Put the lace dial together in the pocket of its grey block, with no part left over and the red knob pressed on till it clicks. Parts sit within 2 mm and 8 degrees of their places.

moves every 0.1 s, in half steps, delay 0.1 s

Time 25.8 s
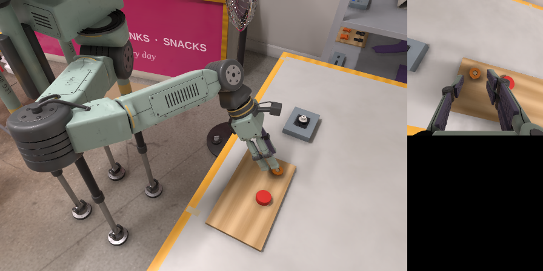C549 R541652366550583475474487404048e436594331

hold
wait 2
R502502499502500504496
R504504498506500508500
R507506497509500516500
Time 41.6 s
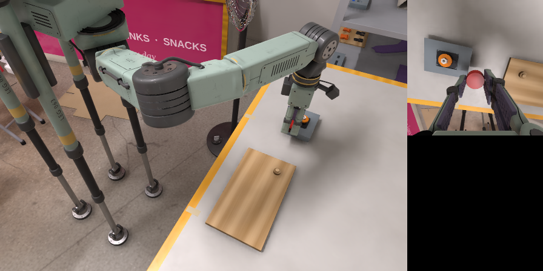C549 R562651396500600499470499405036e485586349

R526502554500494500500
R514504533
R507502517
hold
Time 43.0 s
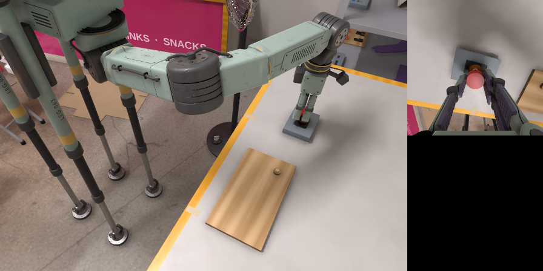C549 R571652408499600499474499404036e497587357

R509510496
R502512499
R500512500
R500512500
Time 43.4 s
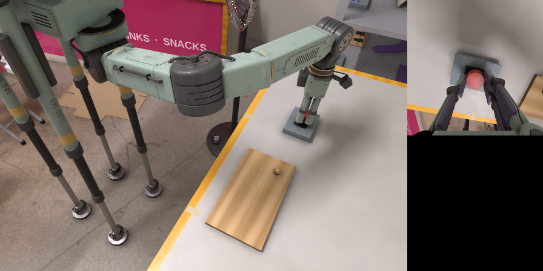C549 R574654407500600500474500404036e498589358

R500512500
R500512500
R500512500
hold
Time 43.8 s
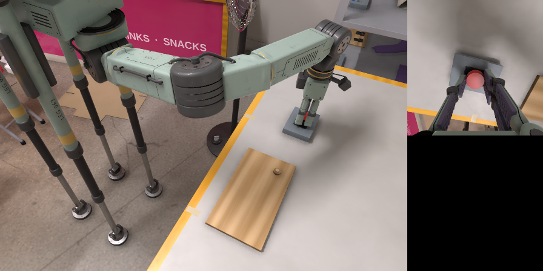C549 R574656407500600500474500404036e498590358

hold
R500508500
R500504500
R500500500
R500498500
hold
hold
R500498500
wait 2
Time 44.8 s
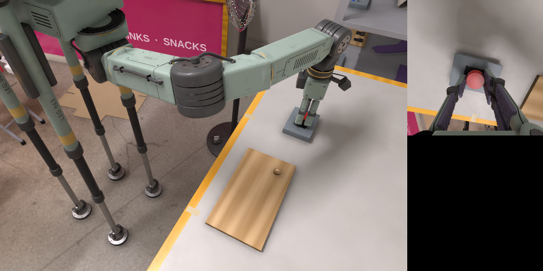C549 R574655407500600500474500404036e498590358

hold
R500502500
R500504500500500500514
R500502500500500500512
hold
R500500500
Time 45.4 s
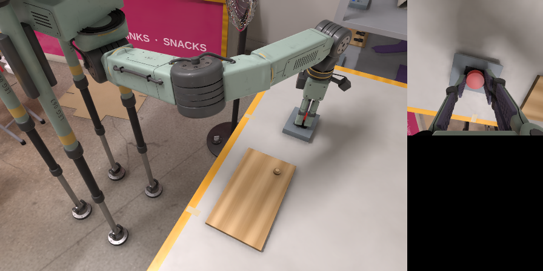C549 R574656407500600500474500404040e498590358

R500498500
R500488500
R500474500499500498500
R491460499498500490500
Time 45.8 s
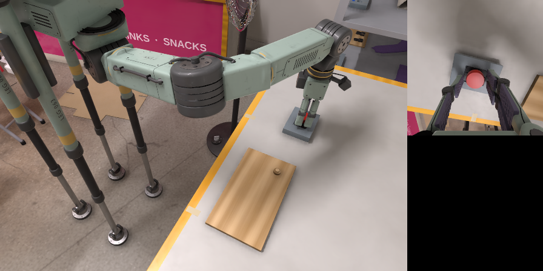C549 R574655407500600500474500404048e498589358

R483452501498500481500e461474475
R477452501497500473500e449486463
R472458501497500468500e444500457
R470462502498500466500e441498458
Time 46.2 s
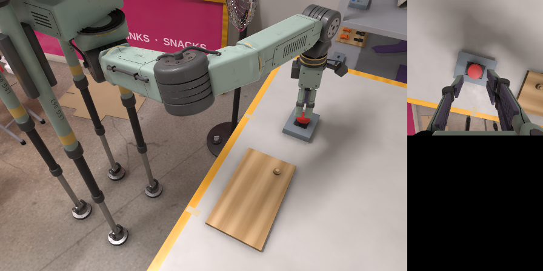C549 R570645407513599499474502404048e491585353

R468462503498500466500e439488465
R468462503496498467500e445498467
R468462503496500467500e449512468
R473464503498500470500e455516471
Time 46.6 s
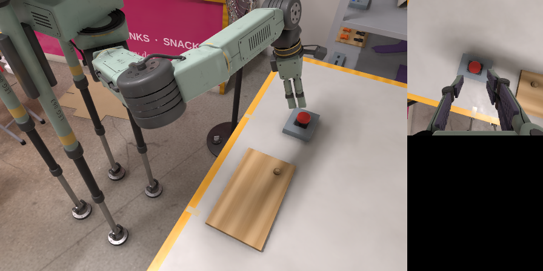C549 R564637408539592496475507403048e478584345

R476468504499500472500e456504480
R481478502498500481500
R489486500499500487500
R496494500
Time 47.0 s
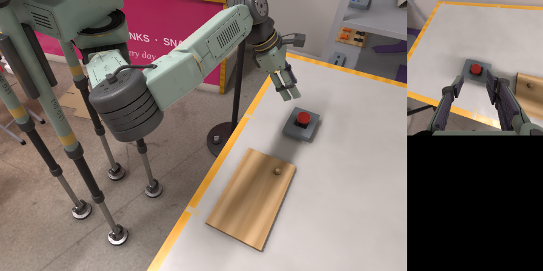C549 R558630408556582495477510403048e469585340

hold
hold
hold
hold
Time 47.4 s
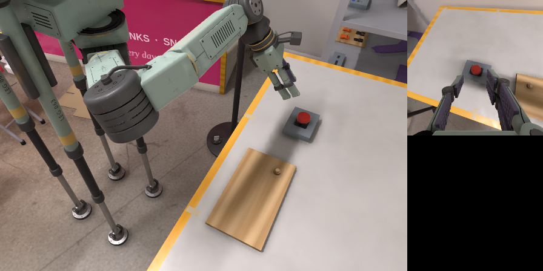C549 R558629408558581495477511403048e467585339

hold
hold
hold
hold
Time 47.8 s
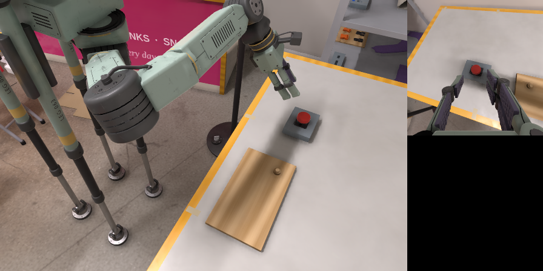C549 R558629408558581495477511403048e467585339

hold
hold
hold
hold
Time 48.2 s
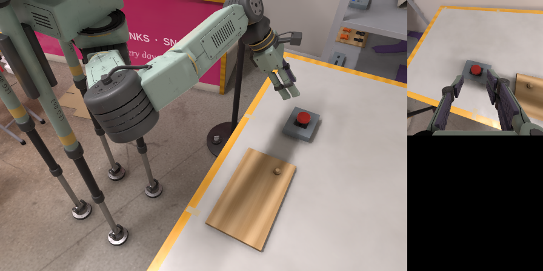C549 R558629408558581495477511403048e467585339

done
